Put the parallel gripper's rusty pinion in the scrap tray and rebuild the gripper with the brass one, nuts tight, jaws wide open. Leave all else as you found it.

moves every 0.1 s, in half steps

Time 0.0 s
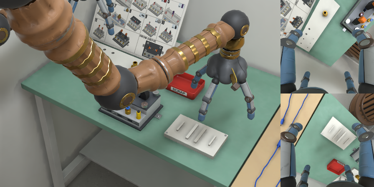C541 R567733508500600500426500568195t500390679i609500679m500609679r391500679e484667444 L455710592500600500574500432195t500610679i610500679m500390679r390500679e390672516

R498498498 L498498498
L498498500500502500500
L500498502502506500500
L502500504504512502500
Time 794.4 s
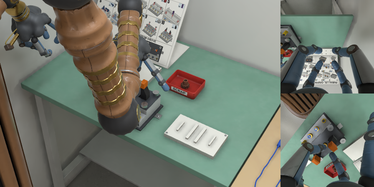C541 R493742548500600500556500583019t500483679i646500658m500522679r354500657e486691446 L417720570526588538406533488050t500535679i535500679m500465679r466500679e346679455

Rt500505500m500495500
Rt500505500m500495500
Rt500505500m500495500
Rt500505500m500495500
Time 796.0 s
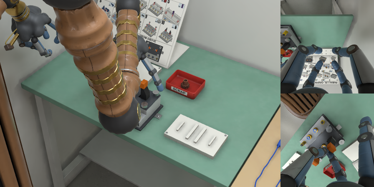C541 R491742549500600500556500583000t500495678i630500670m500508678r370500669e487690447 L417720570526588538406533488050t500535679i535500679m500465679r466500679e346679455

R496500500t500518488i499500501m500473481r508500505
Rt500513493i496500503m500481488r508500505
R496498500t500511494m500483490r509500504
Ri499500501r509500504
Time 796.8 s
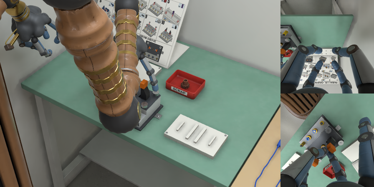C541 R490743550500600500556500583000t500495679i628500672m500509679r385500677e487690447 L417720570526588538406533488050t500535679i535500679m500465679r466500679e346679455

R498498498t500516489m500475483r499500500
Rt500519487m500472480
hold
Rt500518488r501500500
Ri499500500
hold
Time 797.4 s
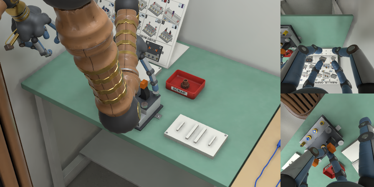C541 R490743550500600500556500583000t500495678i628500672m500509679r385500677e487690447 L417720570526588538406533488050t500535679i535500679m500465679r466500679e346679455

Ri499500501
R502498496t500505496i502500499m500485490r496500499 Lt500506500i505500500m500494500r494500500
R509494493t500462510i509500494m500533508r483500492 Lt500511500i511500500m500489500r488500500
R513486489t500415507m500577508r473500484 Lt500516500i516500500m500484500r484500500
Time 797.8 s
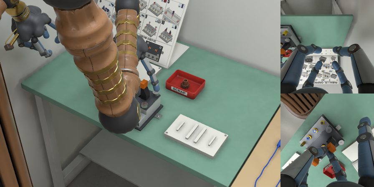C541 R491742549500600500556500583002t500488680i629500671m500510679r379500675e487690447 L417720570526588538406533488060t500540679i539500679m500461679r461500679e346679455

R515474489t500409501i516500487m500598501r480500487 Lt500517500i518500500m500482500r482500500
R513460491t500436492r488500491 Lt500517500i519500500m500481500r481500500
R507450491t500470491m500537490r493500493 Lt500517500i519500500m500481500r481500500
R505446490500498500500i507500494m500514495 Lt500517500i518500500m500482500r481500500
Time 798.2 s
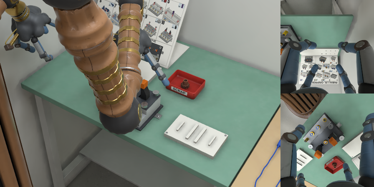C541 R494734547500600500556500583191t500394681i640500663m500604681r357500660e487690447 L417720570526588538406533488104t500562679i561500679m500439679r439500679e346679455

R507444489i503500497r497500497 Lt500517500i518500500m500482500r482500500
R509456487498496500500i505500496r497500497e528494505 Lt500518500i518500500m500482500r482500500
R510474483498494500500r497500497e543492494 Lt500518500i518500500m500481500r482500500
R510486479500492500500r497500497e550490485 Lt500518500i518500500m500481500r482500500
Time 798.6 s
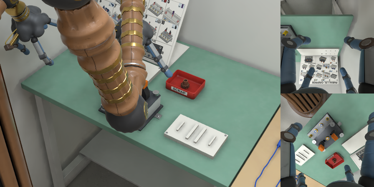C541 R495725545500600500553500585195t500390679i645500658m500610679r359500662e493689446 L417720570527588538406533488149t500585680i584500679m500416679r416500679e346679455

R510492477500492502500r497500497e550490481 Lt500517499i518500499m500482499r482500499
R513492469498490502500r497500497e550490479 Lt500517499i518500499m500482499r482500499
R518490459498486500500r497500497e549492468 Lt500510500i515500499m500486499r485500499
R525488452500484500500r497500497e548490460 Lt500505500i509500500m500492500r491500500
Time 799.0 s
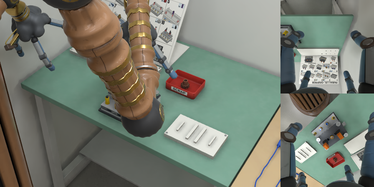C541 R498723540500600500548500588195t500390679i646500658m500610679r361500664e502688440 L417720570527588538406533488190t500605679i604500679m500395679r396500679e346679455

R527488450498482502500r497500497e546488458 Lt500503500
R525488450498482502500r496500496e548486460
R523488452498482502500e552482459
R525488452498482502500r494500495e558476457
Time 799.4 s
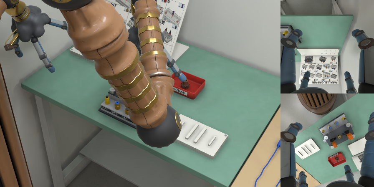C541 R503721529500600501535499594195t500390679i646500658m500610679r363500666e512685430 L417720569527588538406533488195t500610679i610500679m500390679r390500679e346679455

R525486452498480500500e564470458
R522486454498482500500e568466460
R520486460498484502500r495500496e568462464
R515488465498486502500r495500496e559462469
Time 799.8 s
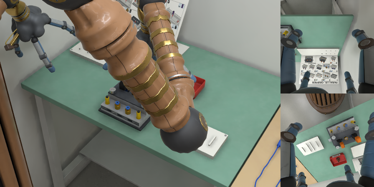C541 R509718518500600500520500598195t500390679i646500658m500610679r360500663e526678420 L417720569527588538406533488195t500610679i610500679m500390679r390500679e346679455

R510490477500490502500r495500496e546468480
R507492487r496500496e531478489
R503496494r497500497
hold
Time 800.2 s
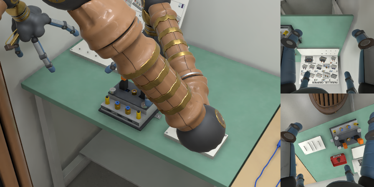C541 R511717514500600500516500599195t500390679i646500658m500610679r356500659e533673416 L417720569526588538406533488195t500610679i610500679m500390679r390500679e346679455

R498498500498498500500
hold
R498500500500500500500
hold
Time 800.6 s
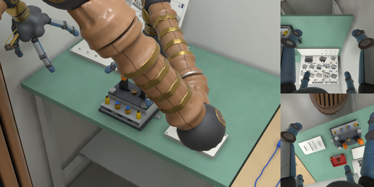C541 R511717515499600500515501599195t500390679i646500658m500610679r354500658e533673417 L417720569526588538406533488195t500610679i610500679m500390679r390500679e346679455

R498498498
hold
hold
hold
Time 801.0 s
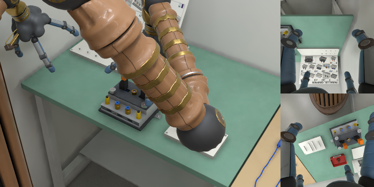C541 R511717514499600500515500599195t500390679i646500658m500610679r354500658e533673417 L417720569526588538406533488195t500610679i610500679m500390679r390500679e346679455

hold
hold
hold
hold
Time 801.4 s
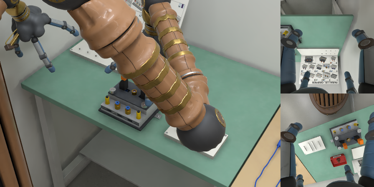C541 R511717514499600500515500599195t500390679i646500658m500610679r354500658e533673417 L417720569526588538406533488195t500610679i610500679m500390679r390500679e346679455

done
